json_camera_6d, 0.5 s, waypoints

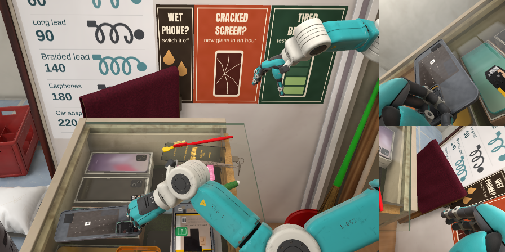R 188 -93 850, 0 81 58, -71 -41 58, 63, tips 10 -8 81, 14 69 82, 3 70 83, -8 70 80, -19 69 68. L -97 186 712, -12 65 75, 96 -11 25, 0, tips 11 -26 72, 12 -33 73, 5 -29 44, -6 -27 39, -14 -27 35. Camera 1519, 0 -81 -58
{"right": {"position": [0.188, -0.093, 0.850], "rotation": [-0.708, 0.409, -0.576, -0.706, -0.412, 0.577], "gripper": 0.063, "thumb": [0.010, -0.008, 0.081], "index": [0.014, 0.069, 0.082], "middle": [0.003, 0.070, 0.083], "ring": [-0.008, 0.070, 0.080], "little": [-0.019, 0.069, 0.068]}, "left": {"position": [-0.097, 0.186, 0.712], "rotation": [-0.246, -0.753, 0.610, 0.962, -0.111, 0.250], "gripper": 0.000, "thumb": [0.011, -0.026, 0.072], "index": [0.012, -0.033, 0.073], "middle": [0.005, -0.029, 0.044], "ring": [-0.006, -0.027, 0.039], "little": [-0.014, -0.027, 0.035]}}

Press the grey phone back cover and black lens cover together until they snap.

{"right": {"position": [0.188, -0.093, 0.850], "rotation": [-0.708, 0.408, -0.576, -0.706, -0.412, 0.576], "gripper": 0.063, "thumb": [0.010, -0.008, 0.081], "index": [0.014, 0.069, 0.082], "middle": [0.003, 0.070, 0.083], "ring": [-0.008, 0.070, 0.080], "little": [-0.019, 0.069, 0.068]}, "left": {"position": [-0.097, 0.186, 0.711], "rotation": [-0.253, -0.752, 0.608, 0.959, -0.114, 0.258], "gripper": 0.000, "thumb": [0.011, -0.025, 0.073], "index": [0.012, -0.034, 0.073], "middle": [0.004, -0.029, 0.044], "ring": [-0.007, -0.027, 0.040], "little": [-0.014, -0.027, 0.035]}}
